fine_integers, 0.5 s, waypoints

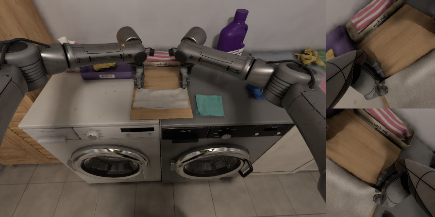R 737 -100 38, -40 0 -91, 91 0 -40, 22, tips 15 31 134, 24 70 135, 7 70 135, -11 71 131. L 735 114 40, -40 0 -92, -92 -1 40, 22, tips 15 -31 134, 25 -70 135, 6 -70 135, -11 -71 131. Base. Head 0 49. Camera 136 0 551, 65 0 -76, 0 -100 0
73671,-10029,3833,-19921,-19918,4207,2200,1540,3150,13431,2449,6956,13520,665,6983,13514,-1111,7050,13130,73523,11360,3958,20007,-19872,-4220,2247,1538,-3138,13440,2452,-7009,13517,627,-7002,13492,-1125,-7086,13104,0,0,0,2,8517

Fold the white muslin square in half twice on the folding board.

74382,-10003,4733,-20030,-20025,4030,3630,1404,2428,13430,2450,7676,13517,665,7706,13513,-1111,7629,13131,74231,11355,4757,20057,-19942,-4119,3550,1393,-2466,13440,2453,-7577,13521,628,-7598,13493,-1126,-7647,13106,1,-18,0,5,8518
